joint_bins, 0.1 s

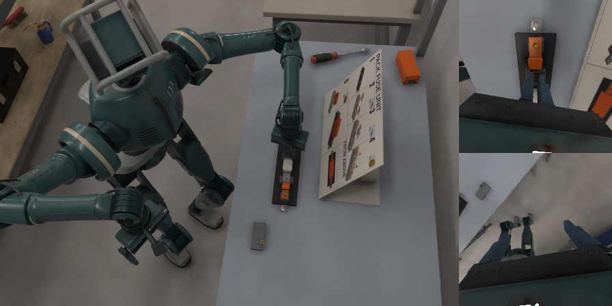R joints -17 129 39 106 -50 94 -144, 373 -297 333, 0 0 -100, 0 -100 0, 110. L joints 76 57 -84 113 -100 88 -17, 414 242 52, 0 0 -100, 95 30 0, 9. Torso joints 404. Base. Camera 829 -428 1392, -37 35 -86, 78 62 -8

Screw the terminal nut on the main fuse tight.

128 128 128 128 128 128 128 255 131 129 124 129 128 125 84 0 128 128 128 128
